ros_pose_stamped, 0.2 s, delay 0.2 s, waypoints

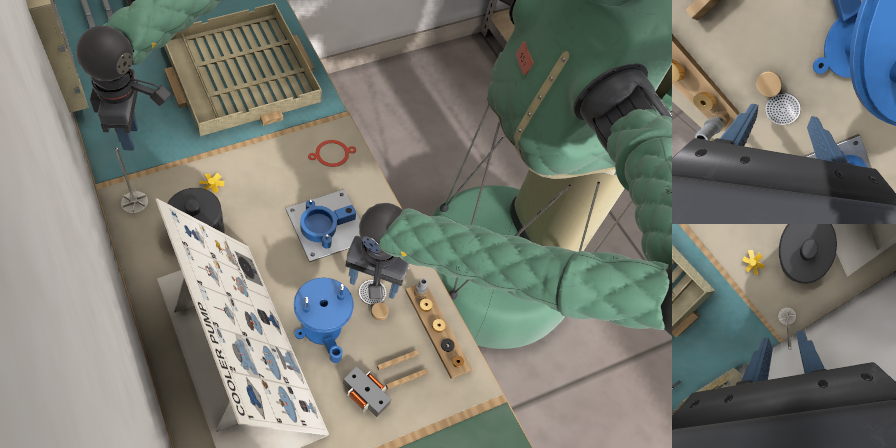R 1007 -50 225, 0 0 -100, 34 94 0, 36. L 637 305 41, 0 0 -100, 76 -65 0, 70. Base. Camera 987 878 1306, -22 -49 -85, -94 34 5
right_pose: {position: {x: 1.0067, y: -0.0502, z: 0.2247}, orientation: {x: -0.173, y: -0.985, z: -0.001, w: 0.000}}
right_gripper: {position: 0.0355}
left_pose: {position: {x: 0.6373, y: 0.3051, z: 0.0406}, orientation: {x: 0.909, y: 0.417, z: 0.001, w: 0.001}}
left_gripper: {position: 0.0700}
base: {forward: 0.0000, left: 0.0000, turn_left: 0.000}

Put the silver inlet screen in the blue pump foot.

right_pose: {position: {x: 1.0063, y: -0.0498, z: 0.2250}, orientation: {x: -0.168, y: -0.986, z: -0.002, w: 0.000}}
left_pose: {position: {x: 0.6360, y: 0.3049, z: 0.0088}, orientation: {x: 0.902, y: 0.432, z: 0.000, w: 0.000}}
base: {forward: 0.0001, left: -0.0001, turn_left: 0.000}
